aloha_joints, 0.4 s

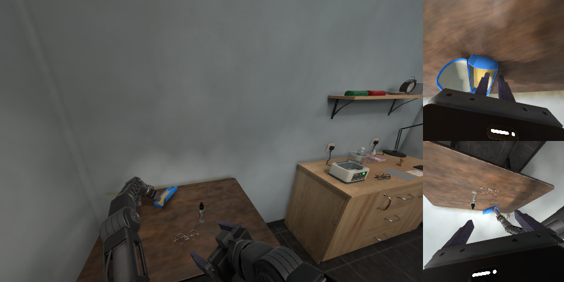R joints -33 2 25 128 -2 15 -22, 312 214 286, 30 74 -60, -95 26 -15, 110. L joints 64 51 15 42 3 49 -54, 517 768 26, 53 11 -84, -20 98 0, 24. Torso joints 441. Camera 51 51 740, 80 48 -35, 52 -86 0
[1.111, 0.883, 0.264, 0.739, 0.059, 0.855, -0.939, 0.22, -0.577, 0.031, 0.440, 2.240, -0.040, 0.264, -0.389, 1.00, 0.441]

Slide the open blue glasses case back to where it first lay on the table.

[1.110, 0.874, 0.263, 0.738, 0.060, 0.862, -0.935, 0.22, -0.577, 0.031, 0.440, 2.240, -0.039, 0.263, -0.390, 1.00, 0.441]
